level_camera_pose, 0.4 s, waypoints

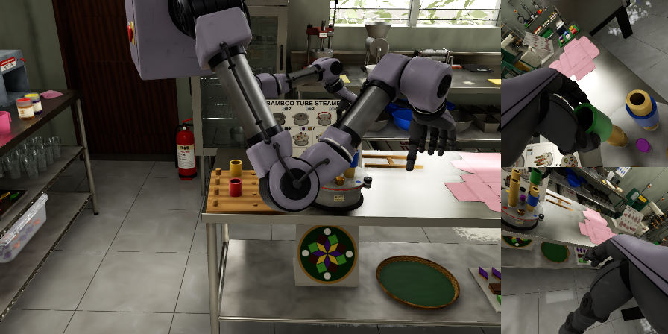R 375 392 888, 0 100 0, 60 0 80, 96, tips 15 -12 123, 26 105 124, 5 106 125, -16 106 122, -40 102 103. L 357 529 1486, 0 100 0, -100 0 3, 43, tips 15 -17 125, 23 -74 125, 5 -75 125, -12 -43 57, -28 -40 52. Base. Camera 806, 0 43 90, 100 0 0
R594598472500600500560500580096t500500500i500500500m500500500r500500500l500500500 L589632621500600500400500503043t500500500i500500500m500500500r500500500l500500500 B500500500

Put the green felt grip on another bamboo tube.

L589640621500600500400500503028t501490499i500504499m500505499r500500501
